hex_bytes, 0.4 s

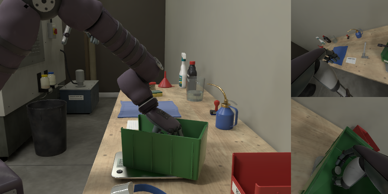R 67 365 761, 0 100 0, 93 0 -37, 32, tips 14 18 139, 24 66 140, 6 66 140, -9 33 65, -22 33 57. L -233 24 961, 0 100 0, -69 0 -72, 114, tips 15 24 137, 21 -109 141, 4 -109 141, -13 -110 136, -28 -111 118. Camera 411, 0 23 97, 100 0 0

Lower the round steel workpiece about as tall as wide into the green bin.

800807611800800800B3980C7F580080080080080D80F8018017FB8237FC7F7830800800800800800800000800800800800800800800800800800800800800800800
